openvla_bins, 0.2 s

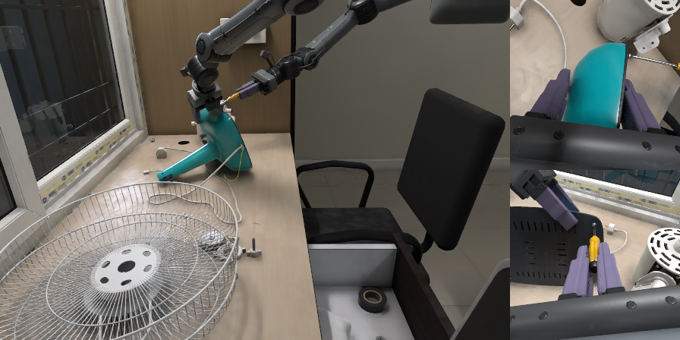R -49 -270 1255, -84 50 -22, -49 -51 71, 12. L -160 -183 1171, -8 44 89, 83 -46 30, 61. Base. Camera 461, -3 -92 -40

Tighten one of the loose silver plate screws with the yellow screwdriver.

129 128 128 57 169 109 0 128 128 128 128 128 128 65 128 128 128
